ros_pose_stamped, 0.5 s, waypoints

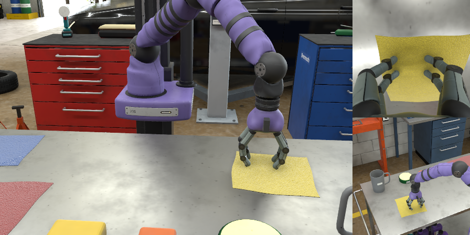R 510 388 866, 0 0 -100, 11 99 0, 55, tips 18 -36 146, 18 35 147, -18 36 146, -18 -36 147. Camera 1342 229 1305, -93 -8 -36, -8 100 0
pose: {position: {x: 0.5098, y: 0.3883, z: 0.8656}, orientation: {x: -0.056, y: -0.998, z: 0.000, w: 0.001}}
gripper: {position: 0.0553}
thumb: {thumb_x: 0.0184, thumb_y: -0.0359, thumb_z: 0.1463}
index: {index_x: 0.0184, index_y: 0.0354, index_z: 0.1466}
middle: {middle_x: -0.0184, middle_y: 0.0362, middle_z: 0.1464}
ring: {ring_x: -0.0184, ring_y: -0.0359, ring_z: 0.1466}

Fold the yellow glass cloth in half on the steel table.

pose: {position: {x: 0.5420, y: 0.4082, z: 0.8795}, orientation: {x: -0.065, y: -0.998, z: 0.001, w: 0.002}}
gripper: {position: 0.0558}
thumb: {thumb_x: 0.0184, thumb_y: -0.0361, thumb_z: 0.1463}
index: {index_x: 0.0184, index_y: 0.0358, index_z: 0.1467}
middle: {middle_x: -0.0184, middle_y: 0.0364, middle_z: 0.1465}
ring: {ring_x: -0.0184, ring_y: -0.0361, ring_z: 0.1463}
